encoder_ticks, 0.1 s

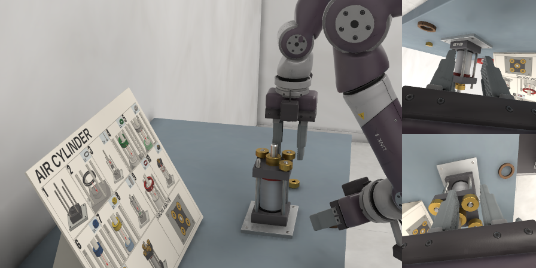R joints -20 43 32 78 0 28 -79, 462 -47 139, -1 0 -100, -99 -15 1, 35. L joints 4 52 64 95 -32 -80 -20, 350 90 80, 66 -48 -58, 59 81 0, 42. Torso joints 889. Base. Camera 173 1162 633, 34 -87 -35, -93 -37 1
1825,2534,2410,2936,2045,2363,1153,35,2089,2639,2778,3130,1683,1134,1825,42,889,0,0,2048

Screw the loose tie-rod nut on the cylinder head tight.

1825,2537,2407,2933,2044,2366,1086,0,2089,2639,2777,3130,1683,1134,1825,42,889,0,0,2048
